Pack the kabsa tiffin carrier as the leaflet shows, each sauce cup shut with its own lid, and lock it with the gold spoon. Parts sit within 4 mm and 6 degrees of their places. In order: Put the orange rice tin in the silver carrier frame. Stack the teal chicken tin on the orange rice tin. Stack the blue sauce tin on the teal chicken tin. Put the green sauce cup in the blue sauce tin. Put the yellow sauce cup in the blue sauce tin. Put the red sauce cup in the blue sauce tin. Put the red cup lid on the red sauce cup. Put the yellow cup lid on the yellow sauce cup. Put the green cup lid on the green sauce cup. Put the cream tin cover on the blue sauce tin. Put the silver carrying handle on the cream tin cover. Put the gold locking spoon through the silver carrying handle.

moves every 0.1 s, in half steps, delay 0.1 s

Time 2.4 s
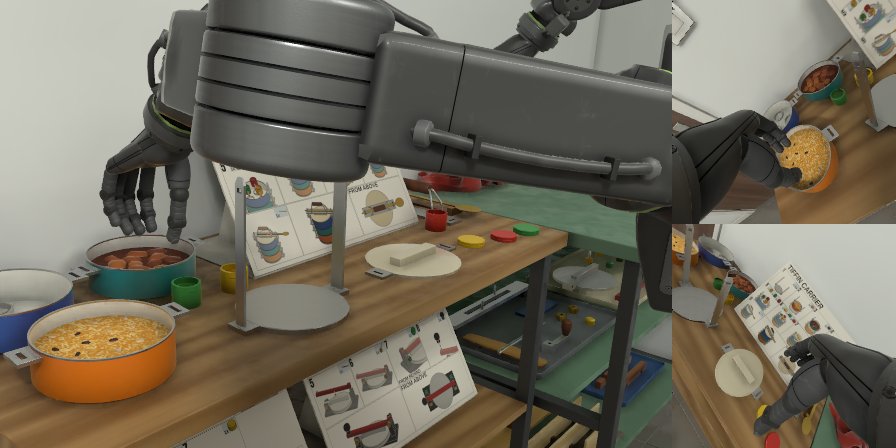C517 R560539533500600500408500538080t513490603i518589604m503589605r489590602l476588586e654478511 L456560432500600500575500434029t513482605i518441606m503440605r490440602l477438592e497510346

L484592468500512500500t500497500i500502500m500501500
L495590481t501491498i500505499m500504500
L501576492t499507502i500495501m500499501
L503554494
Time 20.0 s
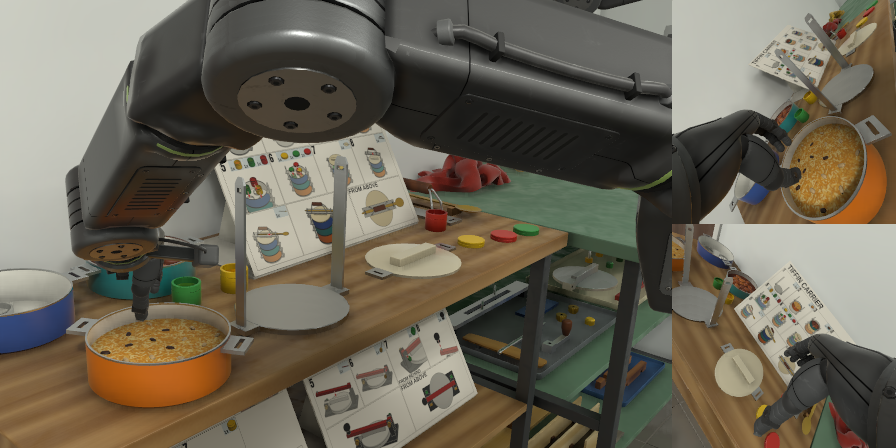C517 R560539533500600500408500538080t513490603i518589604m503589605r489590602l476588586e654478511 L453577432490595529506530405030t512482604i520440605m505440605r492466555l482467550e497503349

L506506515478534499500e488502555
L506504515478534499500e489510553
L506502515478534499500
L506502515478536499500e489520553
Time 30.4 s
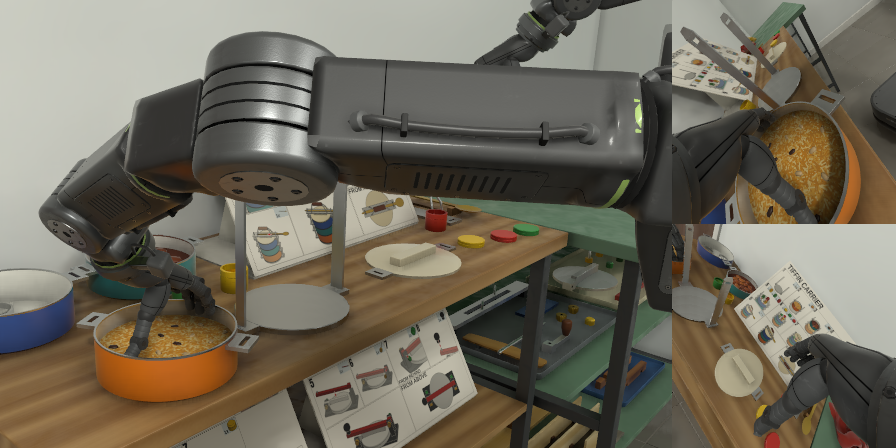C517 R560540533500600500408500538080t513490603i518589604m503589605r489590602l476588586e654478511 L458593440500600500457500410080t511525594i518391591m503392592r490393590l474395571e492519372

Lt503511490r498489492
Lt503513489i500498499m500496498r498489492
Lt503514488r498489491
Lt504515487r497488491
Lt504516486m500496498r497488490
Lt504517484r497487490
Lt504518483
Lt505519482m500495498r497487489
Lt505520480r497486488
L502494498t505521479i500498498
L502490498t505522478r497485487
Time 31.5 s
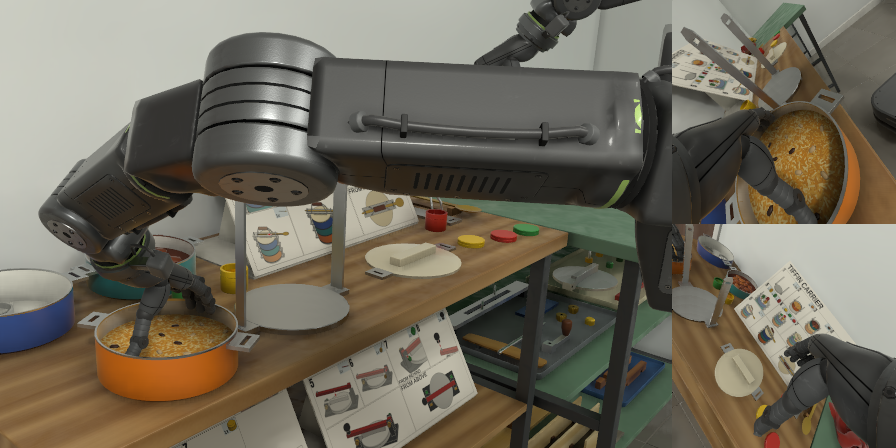C517 R560540533500600500408500538080t513490603i518589604m503589605r489590602l476588586e654478511 L458593440500600500456500410080t512524594i517390590m503390591r490391589l474395570e492520372

L503486496t506523476i501498498m501495497
L503484496t506523475r496484486
L503484496t506524474m500494496r496483485
L502484498t506524472r495483484
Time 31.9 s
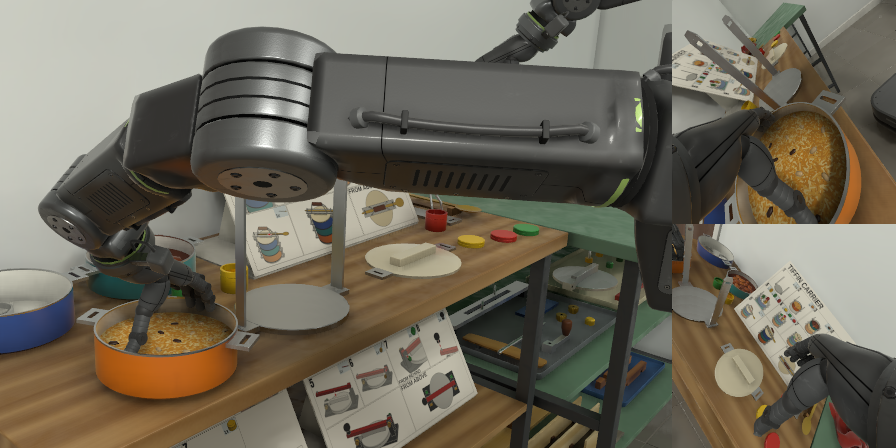C517 R560540533500600500408500538080t513490603i518589604m503589605r489590602l476588586e654478511 L458592440500600500457500410080t512525593i518391590m504391592r491392590l474395570e492519371

L502486498t506524471i501496497m500493495r495482483
L502488498m499492495r495481482
hold
Lt507523472i501495496m499491494r494480481
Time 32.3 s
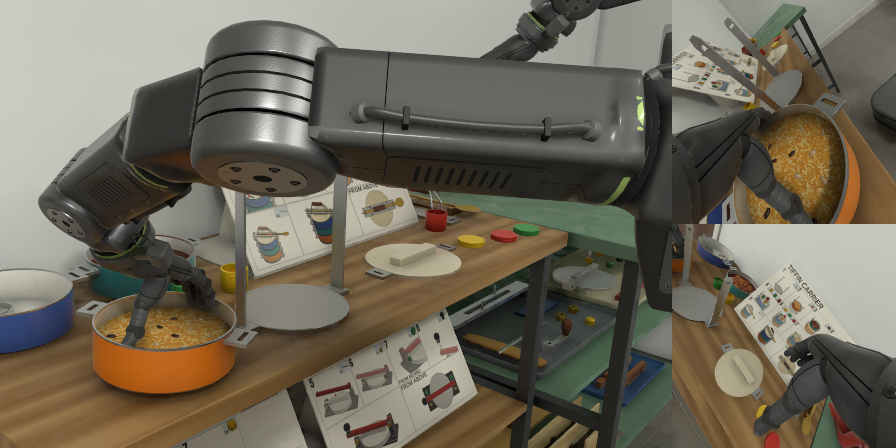C517 R560540533500600500408500538080t513490603i518589604m503589605r489590602l476588586e654478511 L458590440500600500456500410080t508526592i517392591m504392592r491393590l474395570e492518371

Lt507523472i501494496r494480480
Lt509524472m499490494
Li502494496m500490494r494480479
Lt511524472i503494496
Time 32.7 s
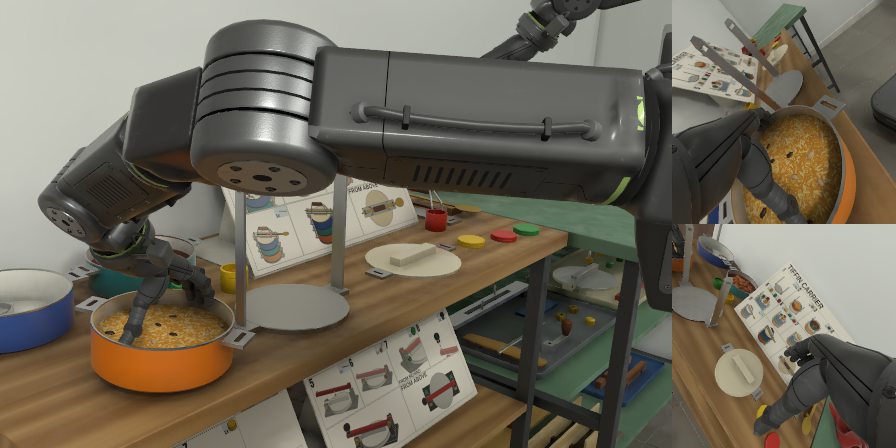C517 R560540533500600500408500538080t513490603i518589604m503589605r489590602l476588586e654478511 L458590440500600500456500410080t504525592i516391590m503391591r490391589l474395570e492518371

Lt509525472i503494496r495480479
Lr495480478
Lt510525472i503493495
Li504493495m500491494r494480478
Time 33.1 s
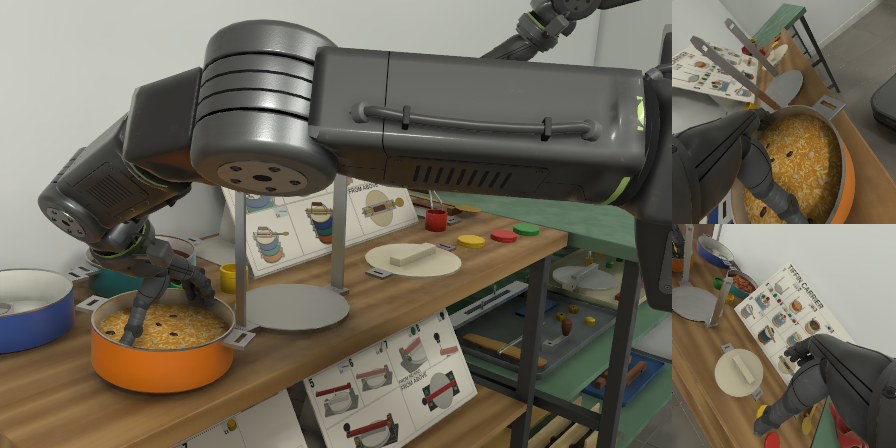C517 R560540533500600500408500538080t513490603i518589604m503589605r489590602l476588586e654478511 L458590440500600500456500410080t504525593i516391590m503390591r490390589l474395570e492518371

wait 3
Lt510526471i505494495
Li505494494m501492495
Lt510526471r494480478
Li505494494
Lt510526471i505494495
hold
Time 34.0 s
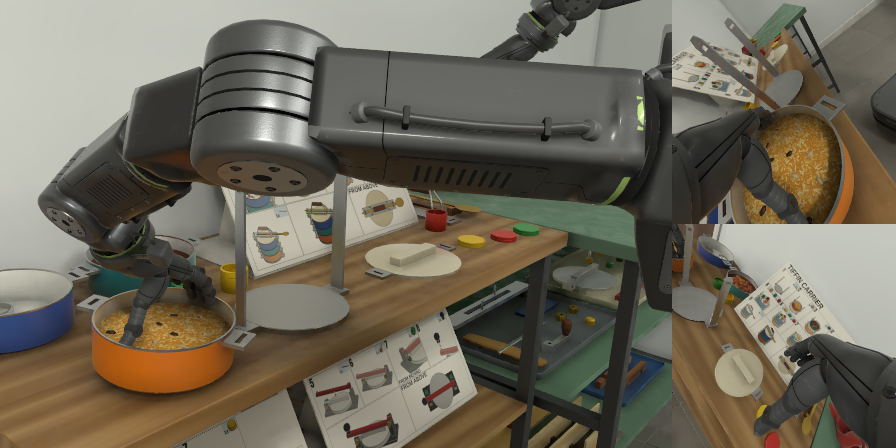C517 R560540533500600500408500538080t513490603i518589604m503589605r489590602l476588586e654478511 L458590440500600500456500410080t504524593i518390589m504389590r490389588l474395570e492518371

Lt510526471m500492496r493481478
hold
Lt510526471i504494496
Lr492481479
Lt510526471m500493495
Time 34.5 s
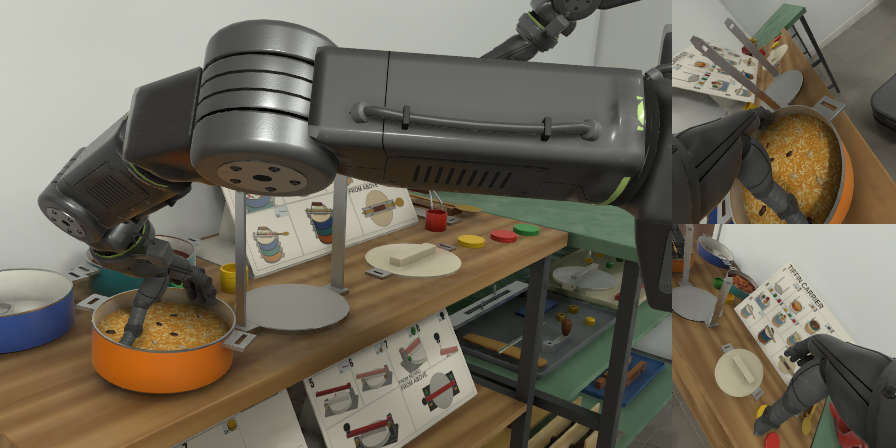C517 R560540533500600500408500538080t513490603i518589604m503589605r489590602l476588586e654478511 L458590440500600500456500410080t504524593i518390589m503389591r490389588l474395570e492518371

hold
Lt510526471
hold
Lt510526471i503493495
hold
Lt510526471
hold
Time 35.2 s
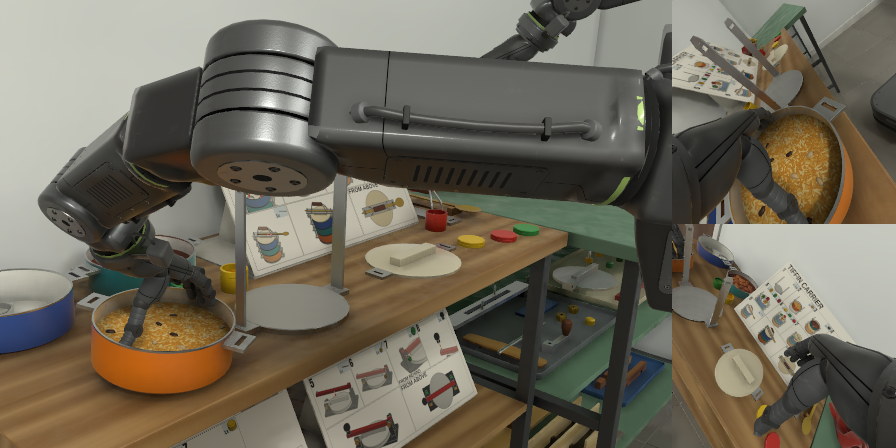C517 R560540533500600500408500538080t513490603i518589604m503589605r489590602l476588586e654478511 L458590440500600500456500410080t504524593i518390590m503389591r490389588l474395570e492518371

Lt510526471r492481480
Li504493494m501494496
Lt510526471
hold
Lt510526471r492481479
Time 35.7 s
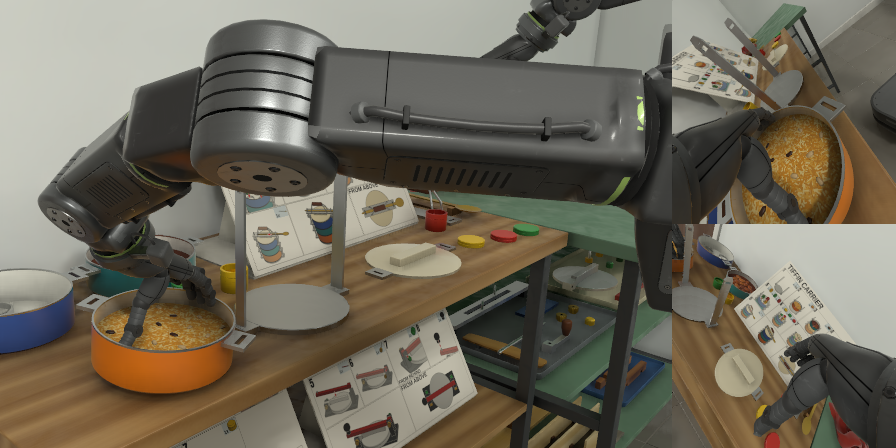C517 R560540533500600500408500538080t513490603i518589604m503589605r489590602l476588586e654478511 L458590440500600500456500410080t504524593i518390590m503389591r490389588l474395570e492518371

Li504492494
Lt510526471
Li504492493
Lt510526471r492481478
hold
Lt510526471m501495496
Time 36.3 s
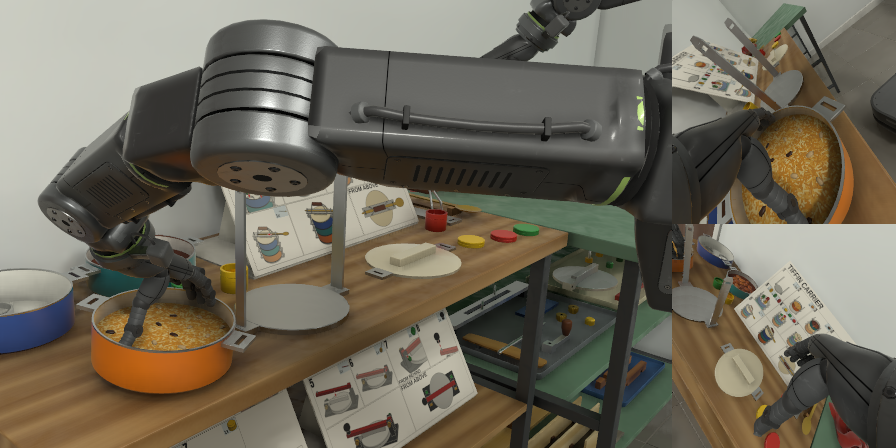C517 R560540533500600500408500538080t513490603i518589604m503589605r489590602l476588586e654478511 L458590440500600500456500410080t504524593i518390590m503389591r490389588l474395570e492518371

Li504492493
Lt510526471
hold
Lt510526471
Lm501495497r492481477
Lt510526471
hold
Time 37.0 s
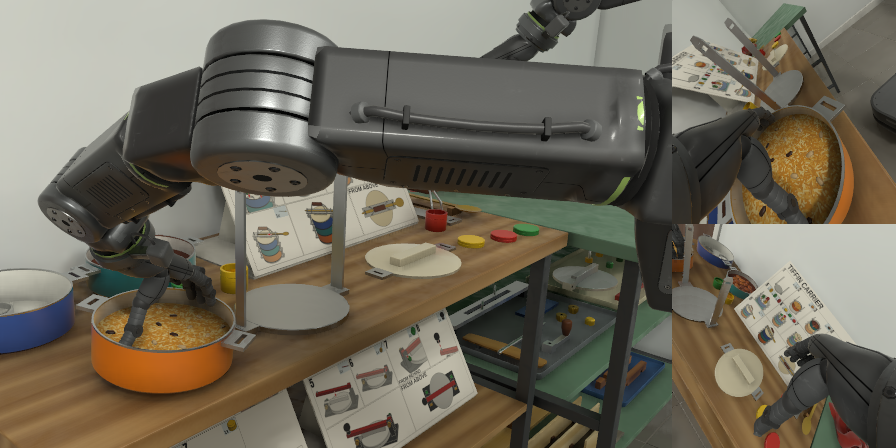C517 R560540533500600500408500538080t513490603i518589604m503589605r489590602l476588586e654478511 L458590440500600500456500410080t504524593i518390590m503389590r489390588l474395570e492518371

Lt510526471i504491493m501495498r492480478
Lr492480478
Lt510526471
hold
Lm501496498
hold
Li504491492
Lt510526471
Lr492481479
Lm501497498
hold
Lt510526471
Lm501497499
hold
Li505491492r492481480
hold
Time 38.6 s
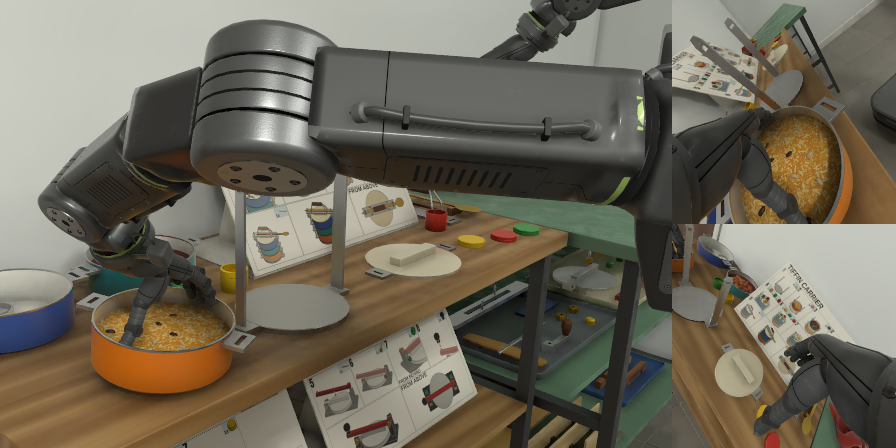C517 R560540533500600500408500538080t513490603i518589604m503589605r489590602l476588586e654478511 L458590440500600500456500410080t503523593i517390590m504389591r489389588l474395570e492518371

Lt511526471
Lm501498499
hold
Lt511526471i505491491
Lm500498498
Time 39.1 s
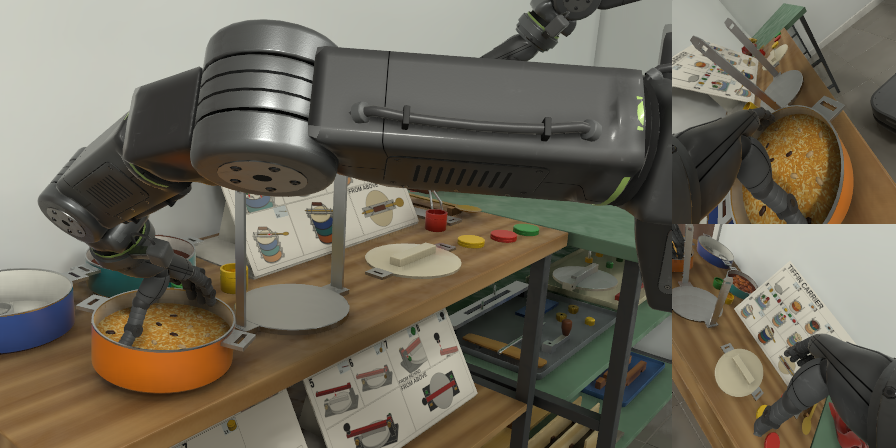C517 R560540533500600500408500538080t513490603i518589604m503589605r489590602l476588586e654478511 L458590440500600500456500410080t503523593i518390590m504389591r489389588l474395570e492518371

Lr493482478
hold
Li504491493m500498499
Lt511526471
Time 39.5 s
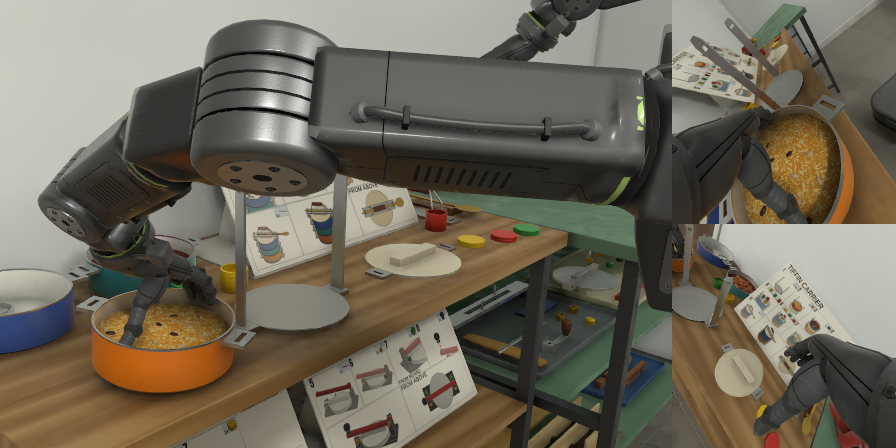C517 R560540533500600500408500538080t513490603i518589604m503589605r489590602l476588586e654478511 L458590440500600500456500410080t503524593i518390589m504389590r489389588l474395570e492518371

Lr493481479
Lm500499499
hold
Li505491493
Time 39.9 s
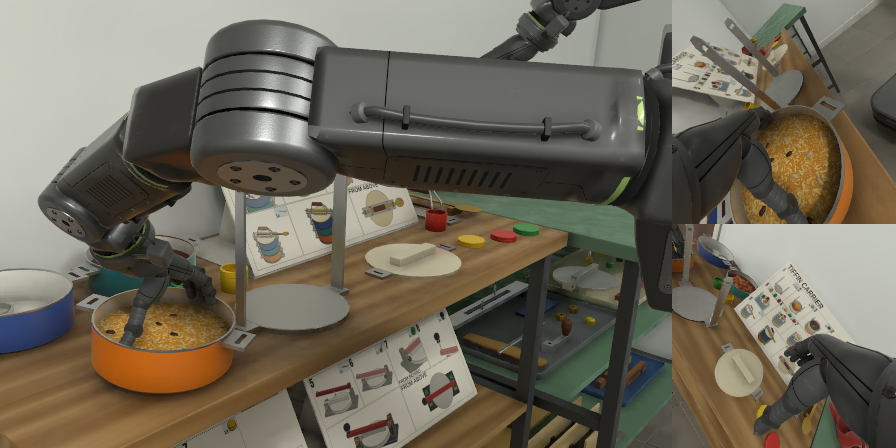C517 R560540533500600500408500538080t513490603i518589604m503589605r489590602l476588586e654478511 L458590440500600500456500410080t504523593i518390589m504389590r489389587l474395570e492518371

hold
Lt511526471m499499500r493481480
hold
hold
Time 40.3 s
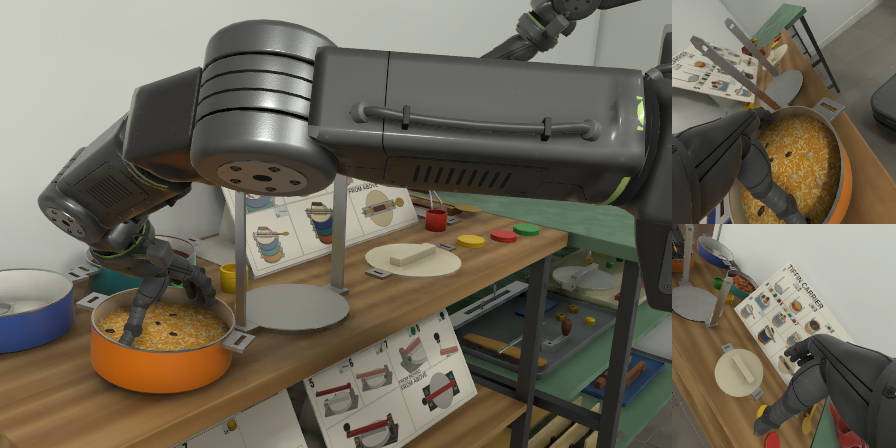C517 R560540533500600500408500538080t513490603i518589604m503589605r489590602l476588586e654478511 L458590440500600500456500410080t502523593i518390590m504389590r489389587l474395570e492518371

Lr493481480
hold
Lt511526471
hold
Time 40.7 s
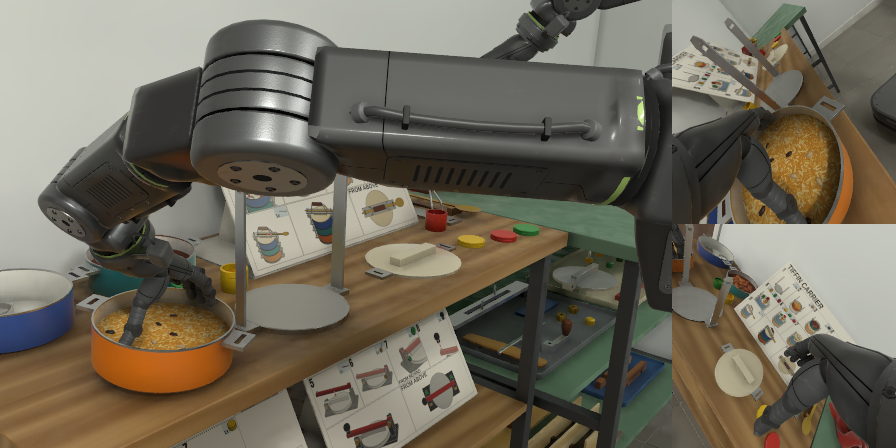C517 R560540533500600500408500538080t513490603i518589604m503589605r489590602l476588586e654478511 L458590440500600500456500410080t502523593i518390590m503389591r489389588l474395570e492518371

Li505490492
hold
Lt510526471i505490492m500500499
R502496498 Lm501500500
